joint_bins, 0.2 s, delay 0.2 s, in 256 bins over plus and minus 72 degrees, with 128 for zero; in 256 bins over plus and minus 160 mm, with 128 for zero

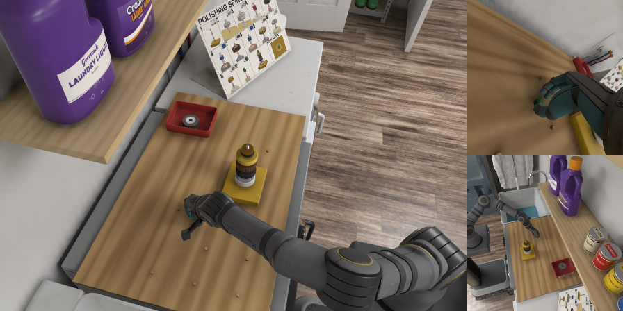R joints -44 60 -64 92 44 31 23, 588 -70 30, 0 0 -100, 68 -73 0, 23, tips 13 25 103, 20 60 105, 5 60 104. Torso joints 539. Base. Camera 391 407 902, 13 -63 -76, -97 -23 3

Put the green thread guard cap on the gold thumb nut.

128 128 128 128 128 128 128 82 128 134 128 128 122 127 128 124 128 128 128 128 128
